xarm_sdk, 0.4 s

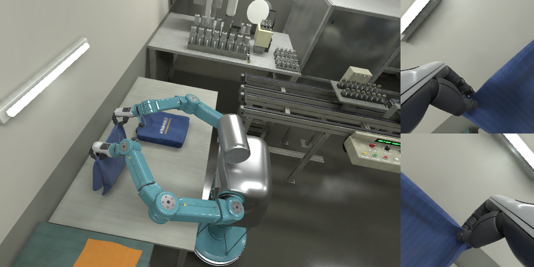R 725 -104 345, 39 2 -92, 92 6 39, 0, tips 17 38 124, 17 53 124, 4 48 126. L 724 117 344, 39 -2 -92, -92 2 -39, 3, tips 15 -34 125, 22 -51 126, 4 -52 126. Base. Camera 271 672 1219, 1 -69 -73, -98 -15 13
right.set_servo_cartesian([724.9, -103.6, 344.6, 156.8, 0.0, 93.5])
right.set_gripper_position(0)
right.move_thumb(17.4, 37.8, 124.2)
right.move_index(17.0, 53.1, 124.5)
right.move_middle(4.4, 47.8, 125.9)
left.set_servo_cartesian([723.6, 116.9, 343.7, -157.1, -0.4, -91.2])
left.set_gripper_position(23)
left.move_thumb(15.1, -34.1, 124.9)
left.move_index(22.2, -50.8, 125.8)
left.move_middle(4.4, -52.4, 125.8)
base.move(0.0, 0.0, 0.0)

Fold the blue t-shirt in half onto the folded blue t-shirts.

right.set_servo_cartesian([743.3, -107.1, 390.3, 153.5, 0.0, 93.4])
right.set_gripper_position(4)
right.move_thumb(18.8, 65.4, 111.4)
right.move_index(19.8, 36.6, 116.7)
right.move_middle(4.6, 37.7, 119.9)
left.set_servo_cartesian([742.5, 113.7, 389.8, -153.9, -0.2, -91.3])
left.set_gripper_position(0)
left.move_thumb(18.4, -65.0, 110.8)
left.move_index(18.8, -30.6, 115.6)
left.move_middle(4.9, -42.1, 120.0)
base.move(-0.1, 0.0, 0.0)
